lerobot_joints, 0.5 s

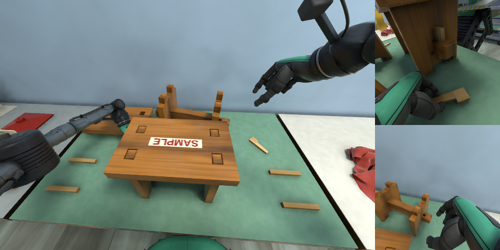R joints 98 80 -72 132 -103 71 -101, 449 -196 1130, 11 42 -90, 97 -26 0, 32, tips 15 14 125, 15 79 126, 7 43 74, -10 40 66, -21 39 60. L joints 70 32 -79 44 110 -102 -92, 459 251 815, -41 17 -90, 37 93 1, 2, tips 16 -35 124, 16 -61 126, 6 -43 72, -10 -40 63, -21 -40 57. Torso joints 273. Base. Head 0 39. Camera 126 0 1330, 71 0 -70, 0 -100 0
{"right_j1.pos": 98.4, "right_j2.pos": 79.7, "right_j3.pos": -71.8, "right_j4.pos": 132.0, "right_j5.pos": -102.9, "right_j6.pos": 70.7, "right_j7.pos": -100.7, "right_grip.pos": 33, "right_thumb_x.pos": 15.5, "right_thumb_y.pos": 14.1, "right_thumb_z.pos": 124.6, "right_index_x.pos": 14.8, "right_index_y.pos": 79.1, "right_index_z.pos": 125.9, "right_middle_x.pos": 6.5, "right_middle_y.pos": 43.3, "right_middle_z.pos": 73.8, "right_ring_x.pos": -9.6, "right_ring_y.pos": 40.0, "right_ring_z.pos": 66.0, "right_little_x.pos": -21.4, "right_little_y.pos": 38.7, "right_little_z.pos": 59.7, "left_j1.pos": 70.3, "left_j2.pos": 31.6, "left_j3.pos": -78.8, "left_j4.pos": 44.0, "left_j5.pos": 109.6, "left_j6.pos": -102.5, "left_j7.pos": -91.7, "left_grip.pos": 3, "left_thumb_x.pos": 15.6, "left_thumb_y.pos": -34.5, "left_thumb_z.pos": 124.2, "left_index_x.pos": 15.7, "left_index_y.pos": -60.6, "left_index_z.pos": 125.6, "left_middle_x.pos": 6.1, "left_middle_y.pos": -43.3, "left_middle_z.pos": 71.7, "left_ring_x.pos": -10.0, "left_ring_y.pos": -40.0, "left_ring_z.pos": 63.4, "left_little_x.pos": -21.4, "left_little_y.pos": -39.6, "left_little_z.pos": 56.8, "t1.pos": 272.8, "forward.pos": 0.0, "left.pos": 0.0, "turn_left.pos": 0.0, "pan.pos": 0.0, "tilt.pos": 39.1}

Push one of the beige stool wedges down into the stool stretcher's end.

{"right_j1.pos": 98.3, "right_j2.pos": 79.1, "right_j3.pos": -71.8, "right_j4.pos": 132.0, "right_j5.pos": -103.0, "right_j6.pos": 71.0, "right_j7.pos": -98.9, "right_grip.pos": 33, "right_thumb_x.pos": 15.7, "right_thumb_y.pos": 14.4, "right_thumb_z.pos": 124.1, "right_index_x.pos": 14.8, "right_index_y.pos": 79.1, "right_index_z.pos": 125.9, "right_middle_x.pos": 6.6, "right_middle_y.pos": 43.5, "right_middle_z.pos": 73.0, "right_ring_x.pos": -9.7, "right_ring_y.pos": 40.0, "right_ring_z.pos": 66.0, "right_little_x.pos": -21.2, "right_little_y.pos": 38.6, "right_little_z.pos": 59.7, "left_j1.pos": 71.7, "left_j2.pos": 35.1, "left_j3.pos": -76.7, "left_j4.pos": 49.9, "left_j5.pos": 110.9, "left_j6.pos": -104.6, "left_j7.pos": -87.0, "left_grip.pos": 0, "left_thumb_x.pos": 15.7, "left_thumb_y.pos": -43.0, "left_thumb_z.pos": 122.1, "left_index_x.pos": 16.6, "left_index_y.pos": -51.4, "left_index_z.pos": 122.5, "left_middle_x.pos": 6.2, "left_middle_y.pos": -43.5, "left_middle_z.pos": 66.0, "left_ring_x.pos": -9.9, "left_ring_y.pos": -40.0, "left_ring_z.pos": 58.7, "left_little_x.pos": -20.9, "left_little_y.pos": -39.6, "left_little_z.pos": 53.4, "t1.pos": 272.8, "forward.pos": -0.1, "left.pos": 0.0, "turn_left.pos": 0.0, "pan.pos": 0.0, "tilt.pos": 39.1}
